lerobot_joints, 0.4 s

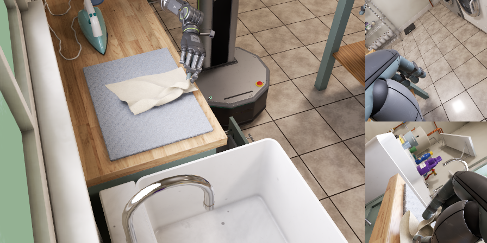R joints 6 18 98 -20 -42 16, 677 -463 913, 44 -44 -78, 87 0 49, 17, tips 18 31 148, 18 80 149, 8 52 88, -12 48 78, -26 46 71. L joints 32 13 97 9 -91 10, 729 266 1005, 0 0 -100, -100 0 0, 114, tips 18 13 147, 25 -124 148, 5 -124 149, -15 -125 145, -33 -123 122. Torso joints 869. Camera 1721 -848 1879, -64 21 -73, 34 94 -3
{"right_j1.pos": 6.2, "right_j2.pos": 18.3, "right_j3.pos": 98.4, "right_j4.pos": -20.0, "right_j5.pos": -41.7, "right_j6.pos": 16.1, "right_grip.pos": 14, "right_thumb_x.pos": 18.2, "right_thumb_y.pos": 31.4, "right_thumb_z.pos": 147.9, "right_index_x.pos": 17.8, "right_index_y.pos": 79.8, "right_index_z.pos": 149.3, "right_middle_x.pos": 7.6, "right_middle_y.pos": 51.5, "right_middle_z.pos": 88.5, "right_ring_x.pos": -11.6, "right_ring_y.pos": 48.2, "right_ring_z.pos": 78.0, "right_little_x.pos": -25.5, "right_little_y.pos": 46.4, "right_little_z.pos": 71.1, "left_j1.pos": 32.4, "left_j2.pos": 12.9, "left_j3.pos": 96.6, "left_j4.pos": 9.3, "left_j5.pos": -90.6, "left_j6.pos": 10.2, "left_grip.pos": 100, "left_thumb_x.pos": 17.9, "left_thumb_y.pos": 12.6, "left_thumb_z.pos": 147.0, "left_index_x.pos": 25.1, "left_index_y.pos": -124.1, "left_index_z.pos": 148.4, "left_middle_x.pos": 4.8, "left_middle_y.pos": -124.5, "left_middle_z.pos": 149.1, "left_ring_x.pos": -14.9, "left_ring_y.pos": -125.3, "left_ring_z.pos": 144.6, "left_little_x.pos": -33.4, "left_little_y.pos": -122.9, "left_little_z.pos": 122.4, "t1.pos": 868.6}

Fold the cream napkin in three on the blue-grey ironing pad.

{"right_j1.pos": 9.1, "right_j2.pos": 22.8, "right_j3.pos": 104.6, "right_j4.pos": -5.6, "right_j5.pos": -55.5, "right_j6.pos": 4.1, "right_grip.pos": 15, "right_thumb_x.pos": 18.1, "right_thumb_y.pos": 31.4, "right_thumb_z.pos": 147.5, "right_index_x.pos": 17.5, "right_index_y.pos": 80.0, "right_index_z.pos": 149.1, "right_middle_x.pos": 7.4, "right_middle_y.pos": 52.3, "right_middle_z.pos": 88.2, "right_ring_x.pos": -11.7, "right_ring_y.pos": 48.2, "right_ring_z.pos": 78.2, "right_little_x.pos": -24.8, "right_little_y.pos": 46.4, "right_little_z.pos": 70.6, "left_j1.pos": 32.3, "left_j2.pos": 12.9, "left_j3.pos": 96.6, "left_j4.pos": 9.3, "left_j5.pos": -90.6, "left_j6.pos": 10.2, "left_grip.pos": 100, "left_thumb_x.pos": 17.9, "left_thumb_y.pos": 12.6, "left_thumb_z.pos": 147.0, "left_index_x.pos": 25.1, "left_index_y.pos": -124.1, "left_index_z.pos": 148.4, "left_middle_x.pos": 4.8, "left_middle_y.pos": -124.5, "left_middle_z.pos": 149.1, "left_ring_x.pos": -14.9, "left_ring_y.pos": -125.3, "left_ring_z.pos": 144.6, "left_little_x.pos": -33.4, "left_little_y.pos": -122.9, "left_little_z.pos": 122.4, "t1.pos": 868.6}
